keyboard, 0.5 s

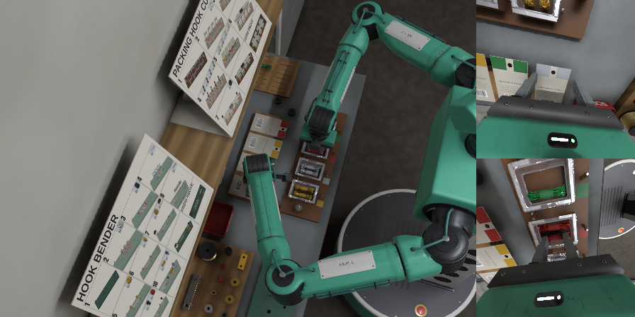R 190 1722 813, 0 100 0, 95 0 -31, 30. L -7 1721 661, 0 100 0, -30 0 -95, 74. Base. Camera 1755, -4 91 41, 100 4 0

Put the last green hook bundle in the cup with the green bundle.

R> r6 L> d6 w3
